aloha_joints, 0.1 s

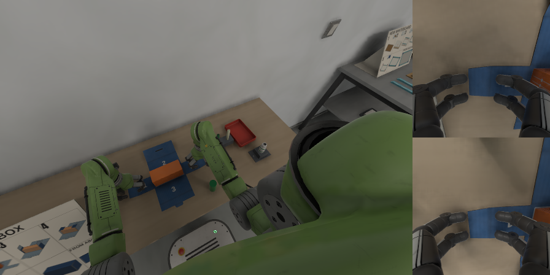R joints -3 -24 51 77 136 132 47, 427 -165 5, -1 7 -100, 2 100 7, 45, tips 18 -31 131, 18 30 131, -18 30 131, -18 -30 130. L joints -1 -35 80 50 145 117 -129, 435 173 10, -1 -7 -100, -1 -100 7, 44, tips 18 30 130, 18 -30 130, -18 -30 130, -18 30 130. Torso joints 716. Base. Camera 96 -32 751, 50 -25 -83, -45 -89 0
[-0.018, -0.604, 1.393, 0.868, 2.525, 2.048, -2.246, 0.35, 0.018, 0.030, 0.130, 0.018, -0.030, 0.130, -0.018, -0.030, 0.130, -0.018, 0.030, 0.130, -0.045, -0.412, 0.895, 1.337, 2.372, 2.298, 0.813, 0.35, 0.018, -0.031, 0.131, 0.018, 0.030, 0.131, -0.018, 0.030, 0.131, -0.018, -0.030, 0.130, 0.716, 0.000, 0.000, 0.000]

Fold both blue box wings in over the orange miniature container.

[-0.017, -0.609, 1.384, 0.875, 2.533, 2.032, -2.244, 0.35, 0.018, 0.031, 0.130, 0.018, -0.030, 0.130, -0.018, -0.030, 0.130, -0.018, 0.030, 0.130, -0.044, -0.402, 0.886, 1.334, 2.379, 2.285, 0.821, 0.36, 0.018, -0.030, 0.131, 0.018, 0.029, 0.131, -0.018, 0.030, 0.131, -0.018, -0.030, 0.130, 0.716, 0.000, 0.000, 0.000]
